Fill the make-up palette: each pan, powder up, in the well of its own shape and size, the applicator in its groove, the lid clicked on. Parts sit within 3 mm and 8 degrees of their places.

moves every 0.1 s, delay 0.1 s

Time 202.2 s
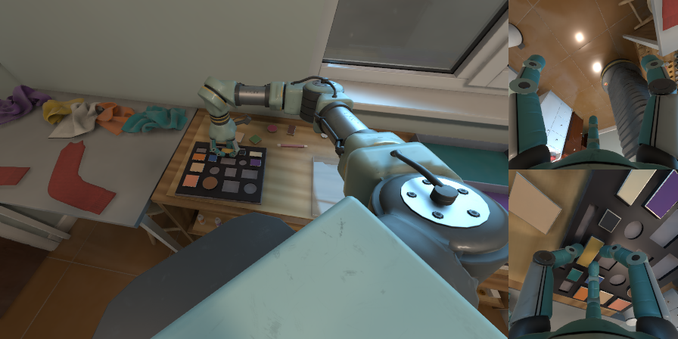C555 R473641367503600499489499401026t500474648i518509646m485509647e539575350 L336565240500600500520500598142t500582647i571459647m429459647e365529180 E466554

hold
hold
R501501499
Rt500502500i496501501m501499500
Rt500502499i494502501m502499500
Rt500503498i492502500m503499499
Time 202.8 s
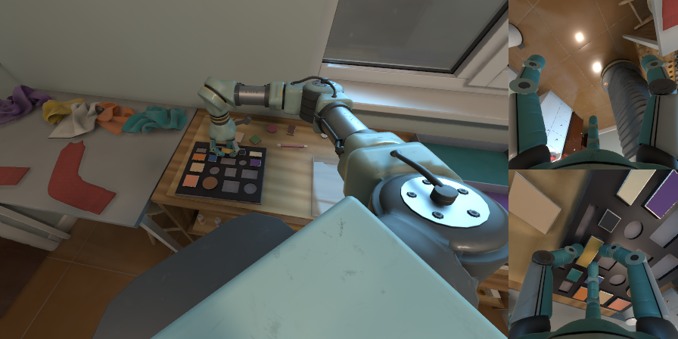C555 R473641367503600498489499401025t500474647i515510647m485509647e539575350 L336565240500600500520500598142t500582647i571459647m429459647e365529180 E466554

Rt500504498i493500499m503498499
Rt500505498i496498498
Rt500496499i509506500m493503500
Rt500493500i510504500m489505500
Rt500490500i511504500m489505500
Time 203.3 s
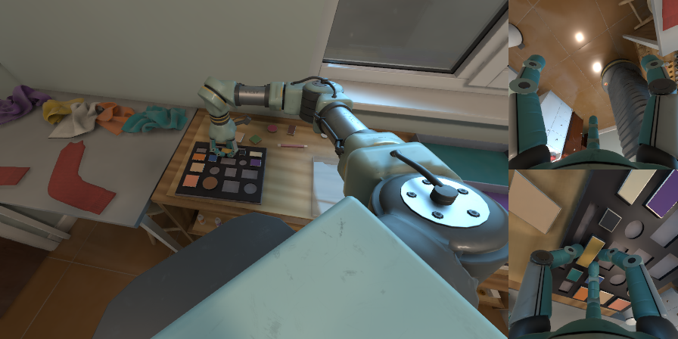C555 R473641367503600498489499401030t500472646i515514646m483510646e539576350 L336565240500600500520500598142t500582647i571459647m429459647e365529180 E466554

Rt500493501i510503501m487506501
Rt500500501i504501501m490506502
Rt500504500i500500501m494504503
Rt500505500i495499501m502501503
Ri492498501m510497502
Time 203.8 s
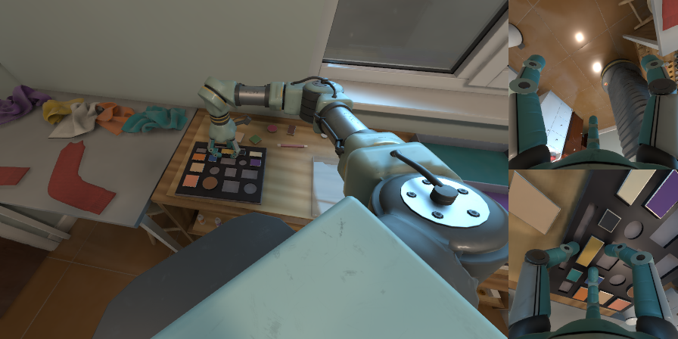C555 R473641367503600498489499401041t500469646i521515648m475514647e539575350 L336565240500600500520500598142t500582647i571459647m429459647e365529180 E466554

Ri496499500
Ri500499500m511497501
Rm511496499
Ri502500500m508497498
Rm502499497
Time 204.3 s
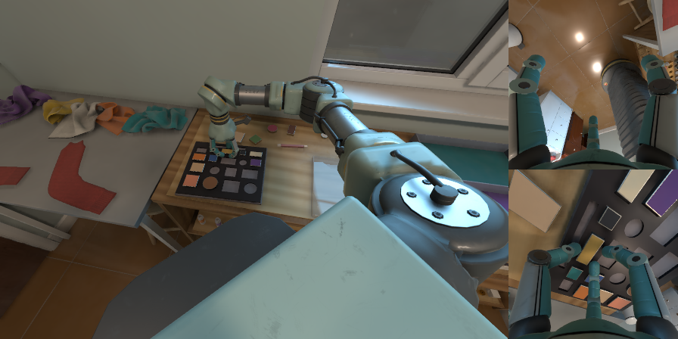C555 R473641367503600498489498401029t500471647i518514648m488509647e539576350 L336565240501600500520500598142t500582647i571459647m429459647e365529180 E466554

Rm492503498
Ri503501500m490503499
R501496500i505501500m492503501
R503491500i506502501m497501502
R510486502500503501500i506502501
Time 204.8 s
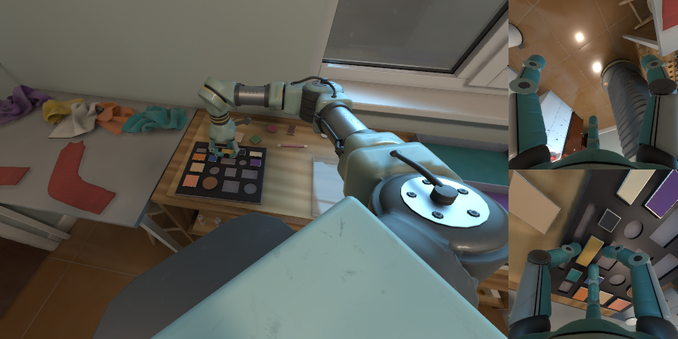C555 R473641367503600498489498401036t500471647i521515647m480512646e539575350 L336565240500600500520500598142t500582647i571459647m429459647e365529180 E466554

R520484504500506501500i501499500m500500501
R535485508500511501500t500501500m499500500
R549487512500516501500i498497499
R563490516501519501500
R573493519501520501500
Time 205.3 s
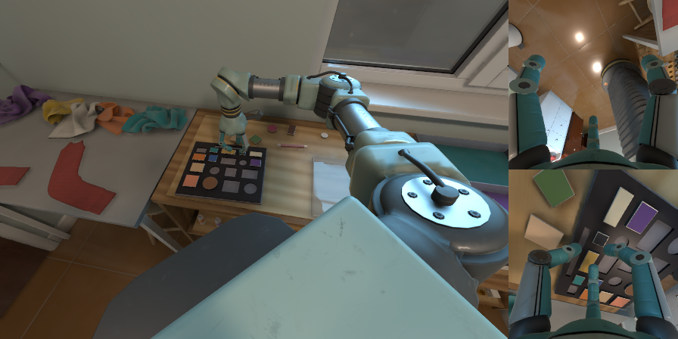C555 R486635371502600498474499404036t500472646i521513647m479512647e553572350 L336565240501600500520500598142t500582647i571459647m429459647e365529180 E466554

R579495521501520500500
R582496521500521500500
R582497521500521500500
R582498521500521500500
R582500521500520500500
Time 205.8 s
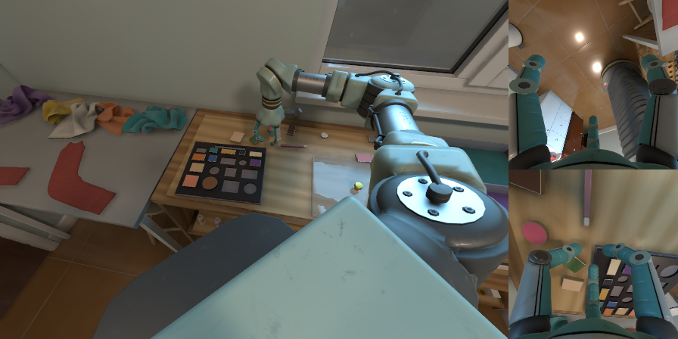C555 R518634379501600498447499415036t500472646i521513647m479512647e578569343 L336565240500600500520500598142t500582647i571459647m429459647e365529180 E466554

R582501521500520500500
R582501521501520500500
R581502520501521500500
R577503519501521500500
R570504517501521500500
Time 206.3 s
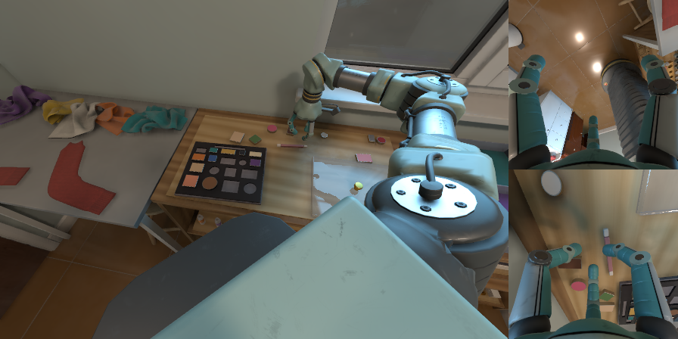C555 R550635388500600499425499433036t500472646i521513647m479512647e594565335 L336565240500600500520500598142t500582647i571459647m429459647e365529180 E466554

R559505515501520500500
R548506512501519500500
R534506508501515500500
R522506504501511500500
hold
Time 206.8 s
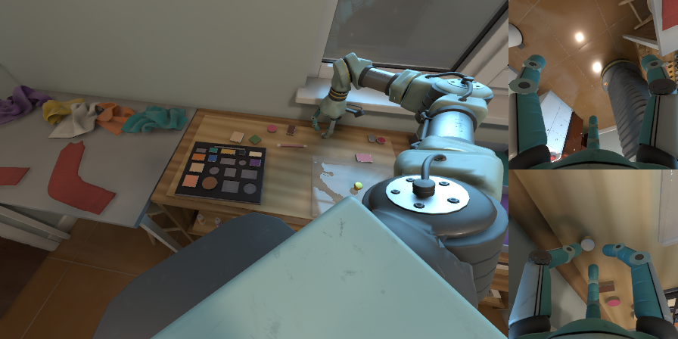C555 R568638393499600499412499453036t500472646i521513647m479512647e599564331 L336565240500600500520500598142t500582647i571459647m429459647e364529180 E466554

R505501500
hold
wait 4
R499498498
hold
hold
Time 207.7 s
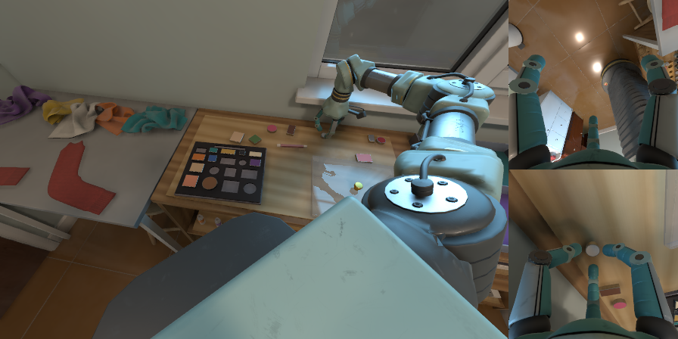C555 R569639393500600500411500455036t500472646i521513647m479512647e599564331 L336565240500600500520500598142t500582647i571459647m429459647e364529180 E466554

hold
R500502500500501500500
R499506501
R499510501
R500511501
R500511500500500499500
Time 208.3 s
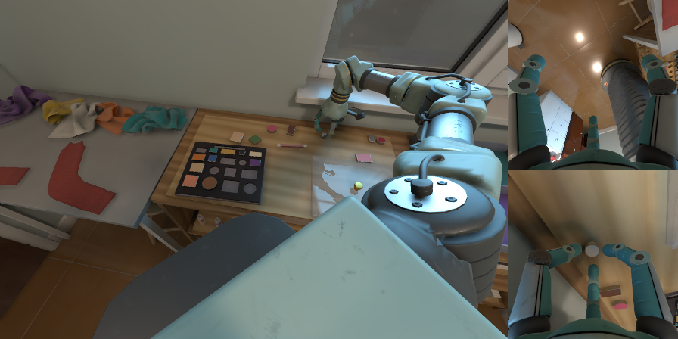C555 R569641394500600500410500456036t500472646i521513647m479512647e598566331 L336565240500600500520500598142t500582647i571459647m429459647e364529180 E466554

R500509499
R500506499
hold
hold
hold
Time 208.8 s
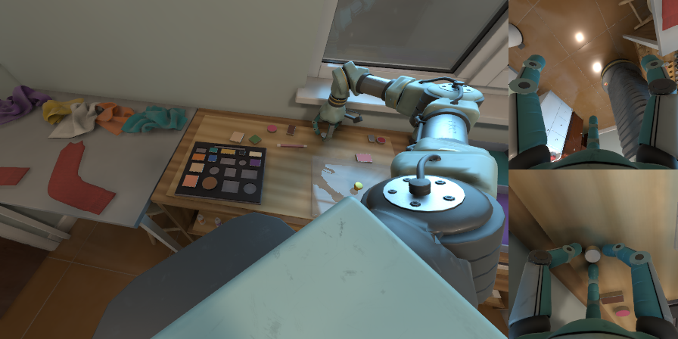C555 R569644394500600500410500456036t500472646i521513647m479512647e597567332 L336565240500600500520500598142t500582647i571459647m429459647e364529180 E466554

Rt500509500i495497500m504497500
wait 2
Rt500503500
Rt500502500
Rt500503500i499498499m502499499
Ri498497498m503499499
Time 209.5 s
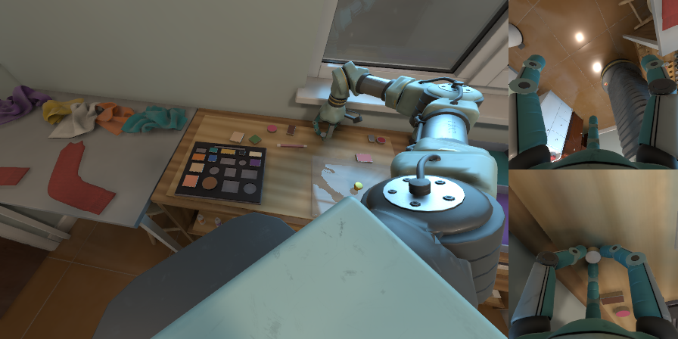C555 R569644394501600500410500456024t500480647i517510647m482510647e597567332 L336565240500600500520500598142t500582647i571459647m429459647e364529180 E466554

Rt500504499m504499499
Ri497497498m504498499
Rt500504498m504498499
Rt500504497i496497498
hold
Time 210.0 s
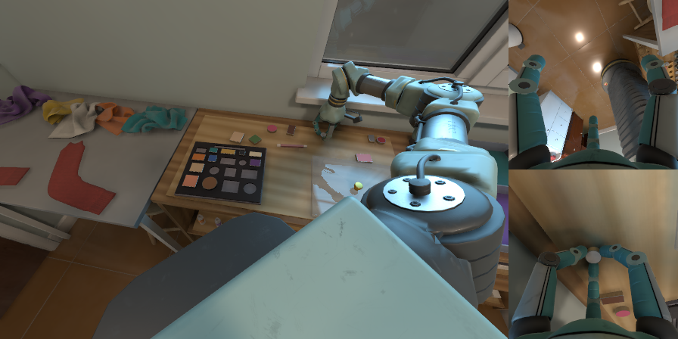C555 R569644394501600500410500456023t500481647i517510646m484510647e597567332 L336565240500600500520500598142t500582647i571459647m429459647e364529180 E466554

hold
hold
R499493498
R497486497
R488477494
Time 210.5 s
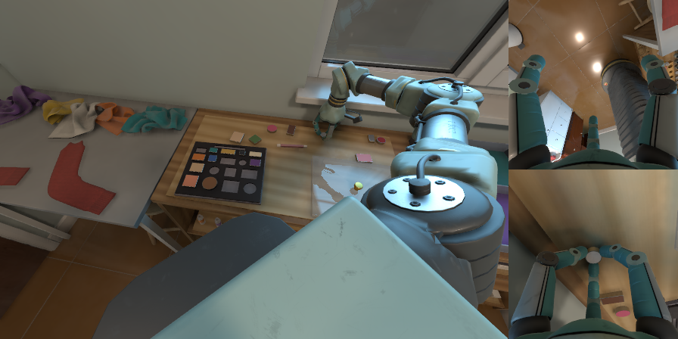C555 R569644394501600500410500456022t500481646i517510646m484510647e598566332 L336565240500600500520500598142t500582647i571459647m429459647e364529180 E466554

R478471489500498501500
R461469482500497501500
R447470475500496500500
R434475470500495500500
R427480467500495500500
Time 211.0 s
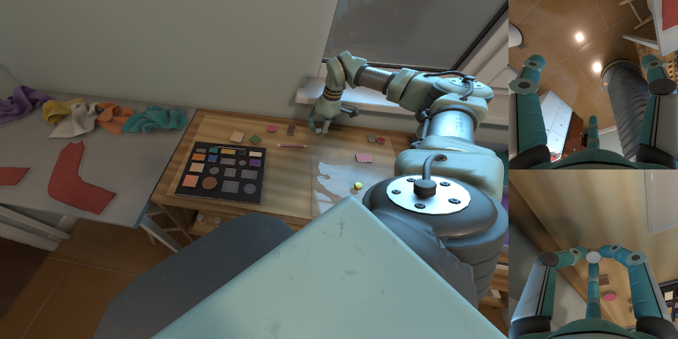C555 R556633388500600500412500453022t500481646i517510646m484510647e597564332 L336565240500600500520500598142t500582647i571459647m429459647e364529180 E466554

R423486465500495500500
R423490465500496500500
R422494464500495501500
R422498464499495501500
R422502464499495501500
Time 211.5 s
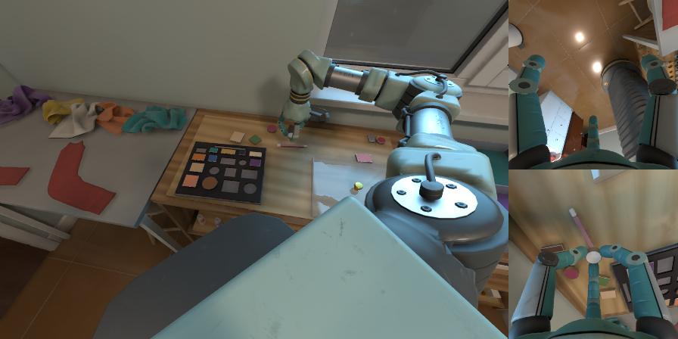C555 R525628375500600500415500447022t500481646i517510646m484510647e585568340 L336565240500600500520500598142t500582647i571459647m429459647e365529180 E466554

R423506465499495500500
R428511467500495500500
R434514470500495501500
R447518475500495501500
R460520481500496501500
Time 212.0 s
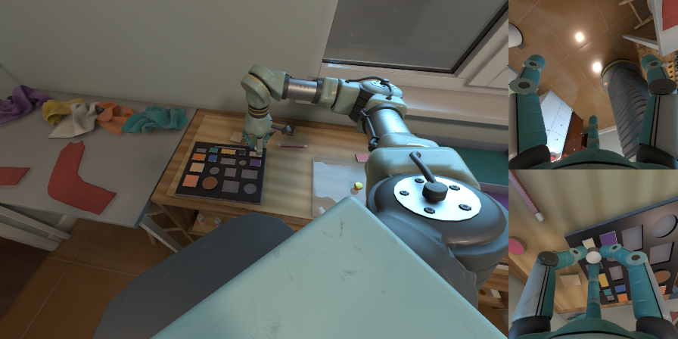C555 R496632361500600500419500441022t500481646i517510646m484510647e563576347 L336565240500600500520500598142t500582647i571459647m429459647e365529180 E466554

R475519488500497501500
R487516493500498501500
hold
R499504498500499500500
hold
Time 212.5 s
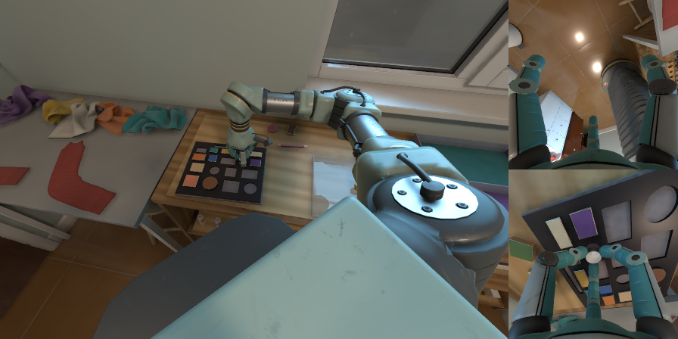C555 R487639357499600500421499439022t500481646i517510646m484510647e558580347 L336565240500600500520500598142t500582647i571459647m429459647e365529180 E466554

hold
R501499500
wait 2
R502499500
R503499500
hold
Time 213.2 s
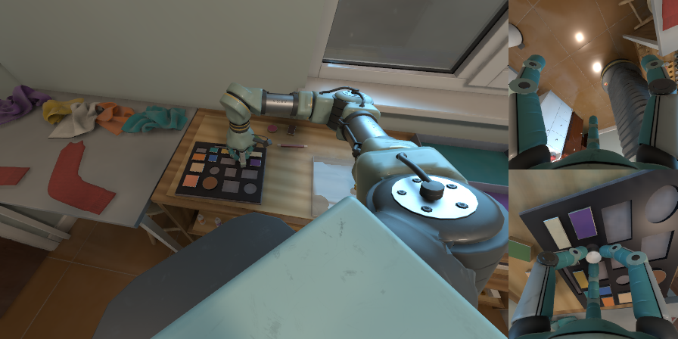C555 R487639357500600500421499438022t500481646i517510646m484510647e557580347 L336565240500600500520500598142t500582647i571459647m429459647e365529180 E466554

R502499500
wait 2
R501500500501500501500
R502501501501500502500
R502502501e504501499
R502502500500500502500e502500500
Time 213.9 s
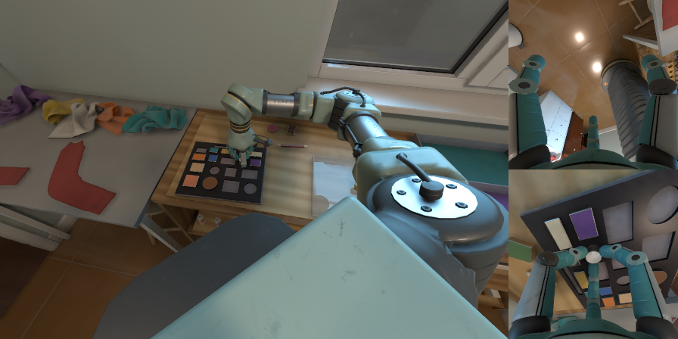C555 R487640358499600500421499438022t500481646i517510646m484510647e558581346 L336565240500600500520500598142t500582647i571459647m429459647e365529180 E466554

R501503499
R501503500
R501503500
hold
R501501499
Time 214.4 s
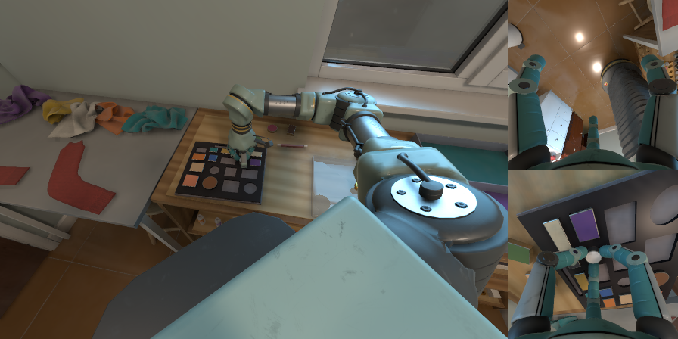C555 R487641358497600500421498438022t500482646i517510646m484510647e559581346 L336565240500600500520500598142t500582647i571459647m429459647e365528180 E466554

Rt500499501i499500500m499499499
Rt500499502i498500501
Rt500498503m499498499
Ri497500501
Rm501498500
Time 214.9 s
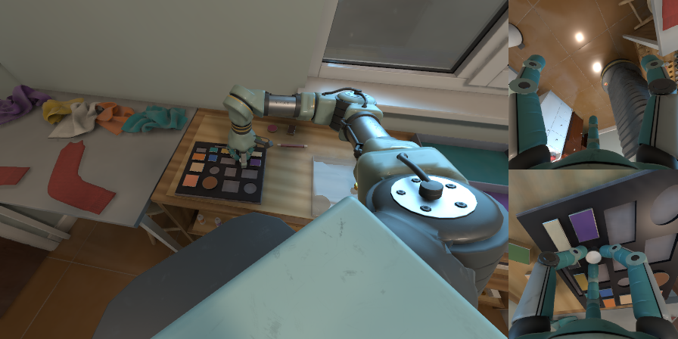C555 R487641358497600500421498438023t500481647i517510647m482509646e559581347 L336565240500600500520500598142t500582647i571459647m429459647e365528180 E466554

Ri496499499m503498500
R502501500
R502501499
hold
hold
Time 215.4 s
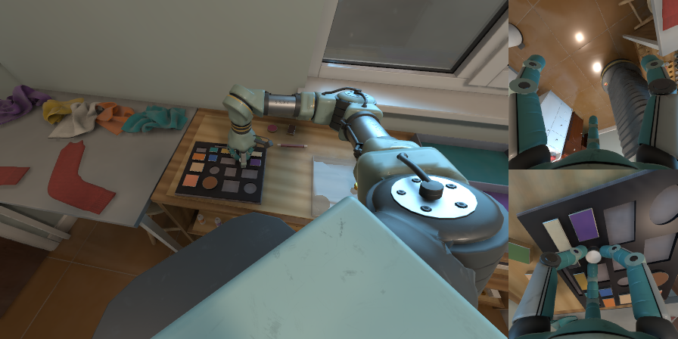C555 R487640358497600500421498438023t500481648i517511648m482509647e559580347 L336565240500600500520500598142t500582647i571459647m429459647e365528180 E466554

Rt500500498i500499498m501501499
R502502499t500500497i500498497m502502499
Rt500501495i501497496m503503498
Ri499497496m504503498
Rt500502498i498497498m504502499
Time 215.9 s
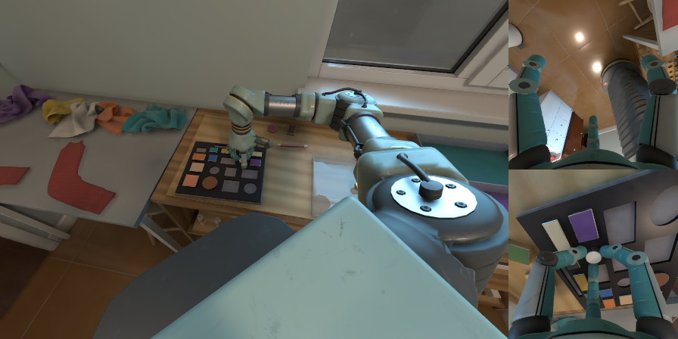C555 R487641358497600500421498438024t500481644i518509645m483511646e559581346 L336565240500600500520500598142t500582647i571459647m429459647e365528180 E466554

Rt500502501i496499500m503499499
hold
hold
hold
Rt500497500i504503500m498501500
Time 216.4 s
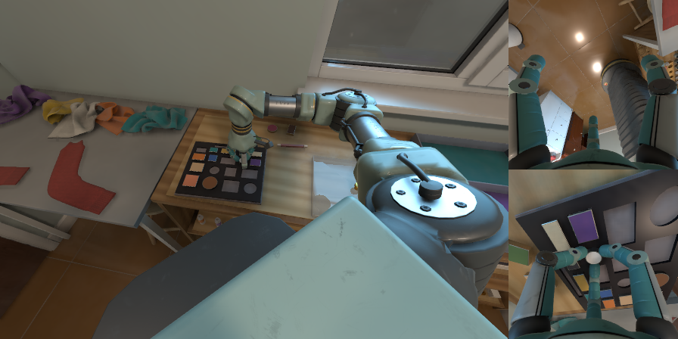C555 R487641358497600500421498438023t500481645i518508646m484512646e559581346 L336565240500600500520500598142t500582647i571459647m429459647e365528180 E466554

Rt500495500i507504500m496501500
Rt500494500i509506499m495502500
Ri504502500m498501500
Ri500499500m501500500
Rt500502501i497498501
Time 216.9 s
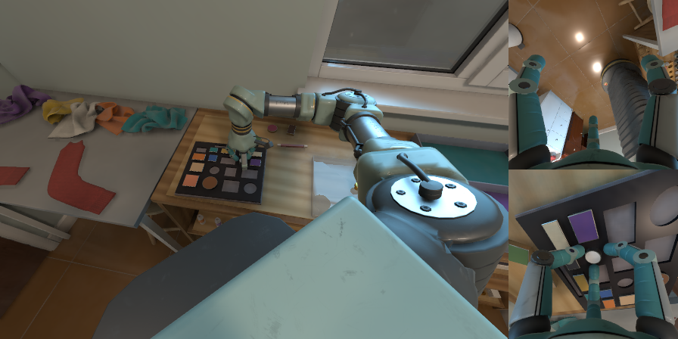C555 R487641358497600500421498438035t500476645i525513645m480513646e559581346 L336565240500600500520500598142t500582647i571459647m429459647e365528180 E466554

Rt500505501i497498500
Rt500509500i497498500
Rt500509499i498499500m501500500
Rt500507499
Rt500502499
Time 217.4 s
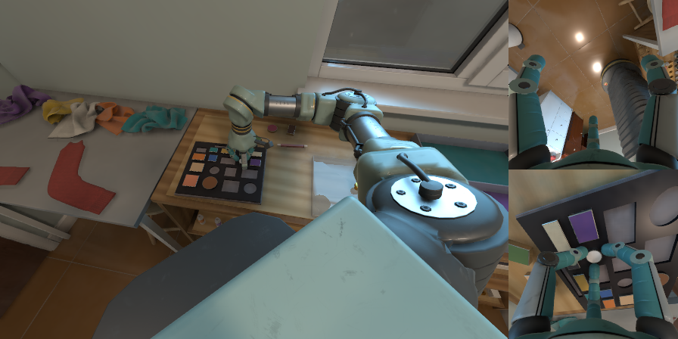C555 R488641358497600500421498438025t500483646i521510646m482513646e559581346 L336565240500600500520500598142t500582647i571459647m429459647e365528180 E466554

R500500499t500497498
Rt500493498
Rt500490498
Rt500494500i501501500
R501497500t500500501i501502500
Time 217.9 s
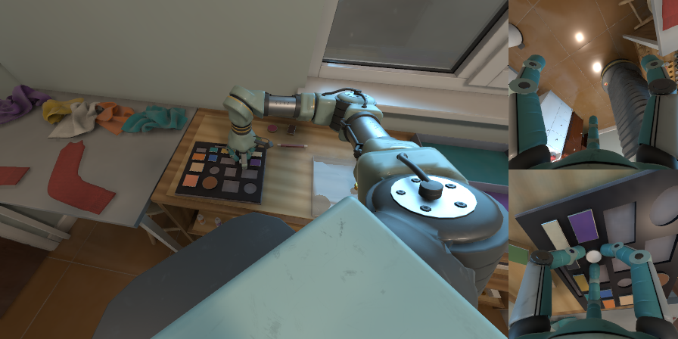C555 R487641358497600500421498438030t500475643i521509645m483513646e559581346 L336565240500600500520500598142t500582647i571459647m429459647e365528180 E466554

R501492500t500504501i502503500
R505487502500499499500t500504501
R510483506500496499500t500501502i499500501m499499501
R521483513500492499500m498499501
R532485522500487499500t500499501
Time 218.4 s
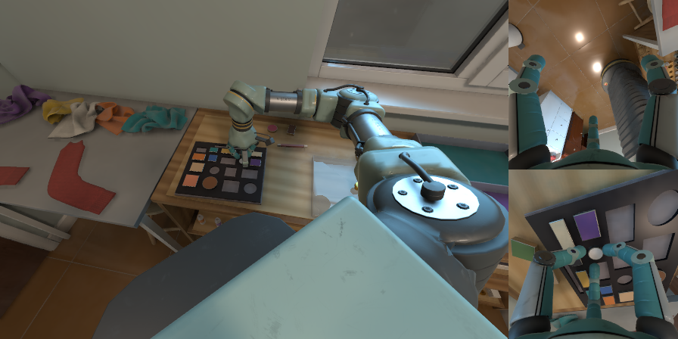C555 R490637359498600500424499436029t500478646i522511646m482512647e561578347 L336565240500600500520500598142t500582647i571459647m429459647e365528180 E466554

R544488531500484499500
R554491539500482499500i499500500
R561494544500481500500
R565497547500481500500m499500500
R564500545500481500500
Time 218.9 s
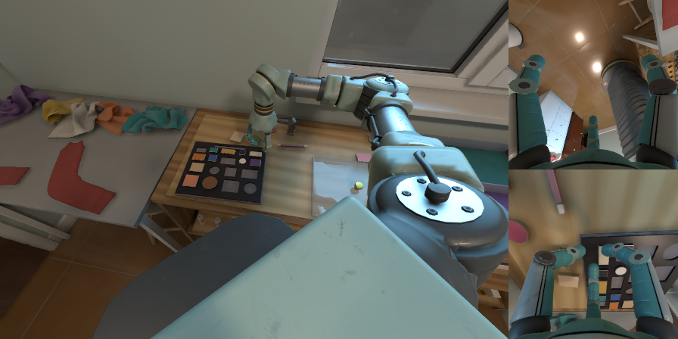C555 R510634374499600499441499419029t500478646i520511646m481512647e574570345 L336565240500600500520500598142t500582647i571459647m429459647e365528180 E466554

R560503542500481499500
R552505537501481499500
R543506531501482499500
R533506523501484499500
R522507515501488500500
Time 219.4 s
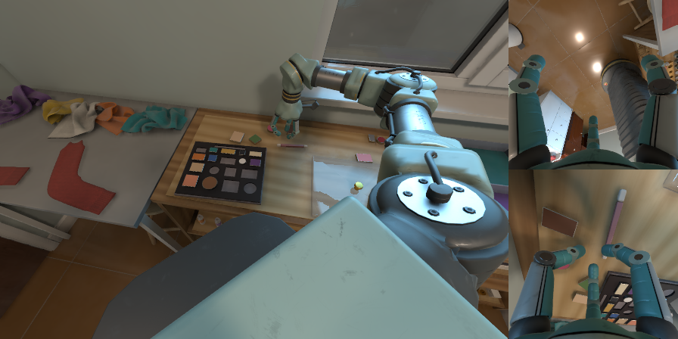C555 R530636389500600499463500407029t500478646i520511646m480512647e581567342 L336565240500600500520500598142t500582647i571459647m429459647e365528180 E466554

R513506507500492500500
hold
hold
hold
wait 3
R500498499
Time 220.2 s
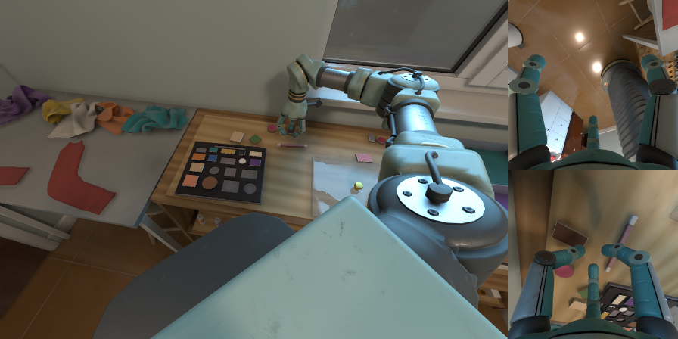C555 R533638391500600499470499405029t500478646i520511646m480512647e582567342 L336565240500600500520500598142t500582647i571459647m429459647e365528180 E466554

R499498499
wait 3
R501499499
hold
Rt500487501i491495501m508495500
Rt500476502i483490491m517490492
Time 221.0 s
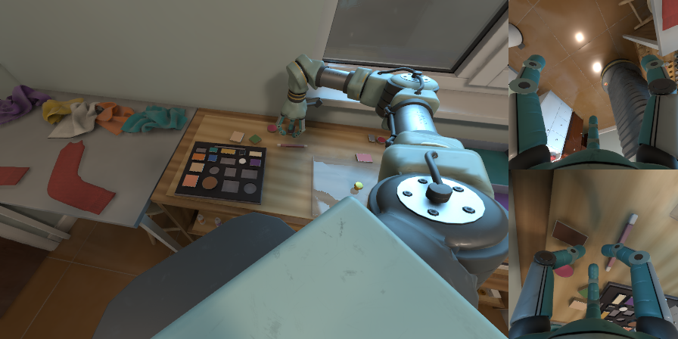C555 R533638391500600499470499405029t500475646i519510647m481511647e582567342 L336565240500600500520500598142t500582647i571459647m429459647e365528180 E466554

Rt500470503i482490490m518489490
Rt500475501i482490489m517490489
Rt500482500i485492488m516491487
Rt500487500i485494489
Rt500490501
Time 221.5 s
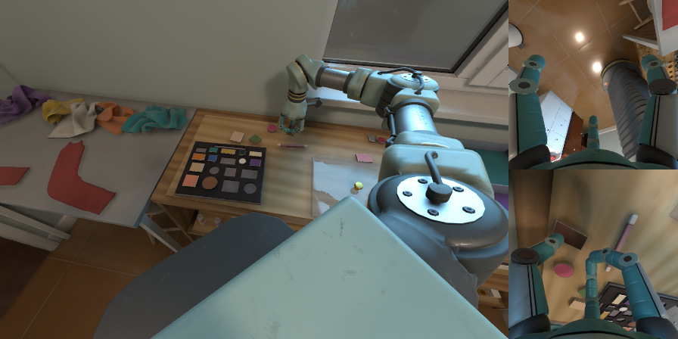C555 R533638391500600499470499405032t500439649i505497638m494498639e582567342 L336565240500600500520500598142t500582647i571459647m429459647e365528180 E466554

Rt500492500
Rt500491499i486498491
Rt500491499
Rt500492499
Rt500493499
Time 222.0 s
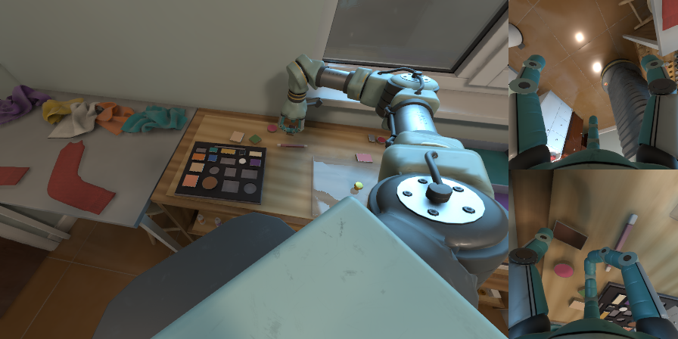C555 R533638391500600499470499405042t500425648i505497638m495497638e582567342 L336565240500600500520500598142t500582647i571459647m429459647e365528180 E466554

Rt500492498
Rt500492498
hold
R501500499501500500500
R501502500
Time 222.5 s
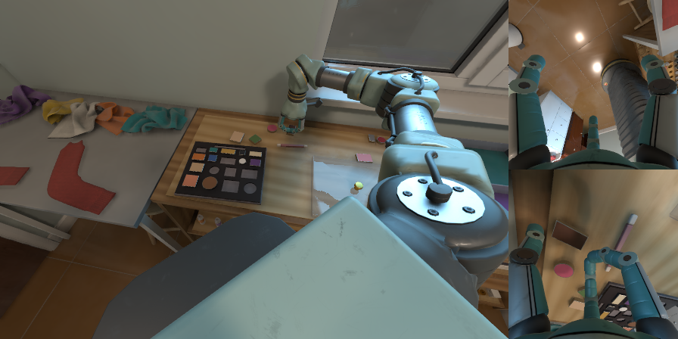C555 R533638391500600499470500405049t500415646i505497638m495497638e582567342 L336565240500600500520500598142t500582647i571459647m429459647e365528180 E466554

R501504501
R501506502
R501507501
R501508500
R501507499
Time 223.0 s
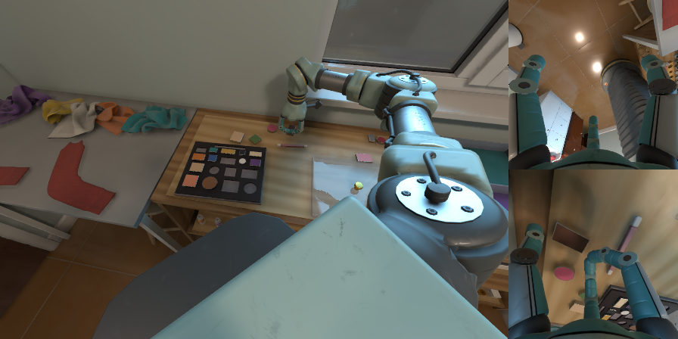C555 R533641392500600500470500405049t500415646i505497638m495497638e581569342 L336565240500600500520500598142t500582647i571459647m429459647e365528180 E466554

R501506499
hold
hold
R500500498
R499500496
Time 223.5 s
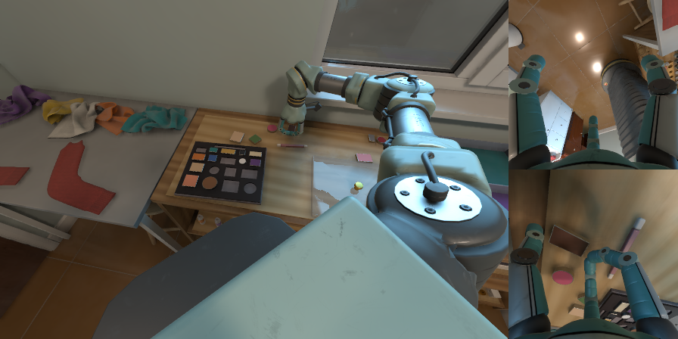C555 R533642392500600500470500405049t500415646i505497638m495497638e581569342 L336565240500600500520500598142t500582647i571459647m429459647e365528180 E466554

R499499494
R499499492
R499498492
R498499491
R498499492
